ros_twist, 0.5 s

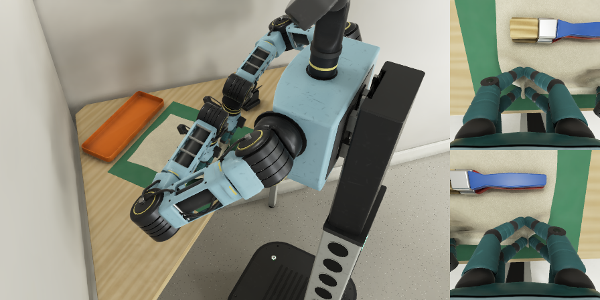R 347 -67 886, 23 0 -97, 0 -100 0, 0, tips 19 -6 132, 19 5 133, -19 13 129, -19 -3 128. L 346 73 886, 24 0 -97, -1 -100 0, 0, tips 19 4 131, 19 -8 132, -19 -11 129, -19 6 129. Base. Camera -164 804 1884, 34 -60 -72, -87 -50 0

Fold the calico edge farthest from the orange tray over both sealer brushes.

right_twist: {linear: {x: 0.090, y: -0.001, z: 0.060}, angular: {x: 0.00, y: 0.00, z: 0.00}}
right_gripper: {position: 0.000}
right_thumb: {thumb_x: 0.000, thumb_y: 0.000, thumb_z: 0.000}
right_index: {index_x: 0.000, index_y: 0.000, index_z: 0.000}
right_middle: {middle_x: 0.000, middle_y: 0.000, middle_z: 0.000}
right_ring: {ring_x: 0.000, ring_y: 0.000, ring_z: 0.000}
left_twist: {linear: {x: 0.092, y: 0.000, z: 0.060}, angular: {x: 0.00, y: 0.00, z: 0.00}}
left_gripper: {position: 0.000}
left_thumb: {thumb_x: 0.000, thumb_y: 0.000, thumb_z: 0.000}
left_index: {index_x: 0.000, index_y: 0.000, index_z: 0.000}
left_middle: {middle_x: 0.000, middle_y: 0.000, middle_z: 0.000}
left_ring: {ring_x: 0.000, ring_y: 0.000, ring_z: 0.000}
cmd_vel: {linear: {x: 0.000, y: 0.000}, angular: {z: 0.000}}
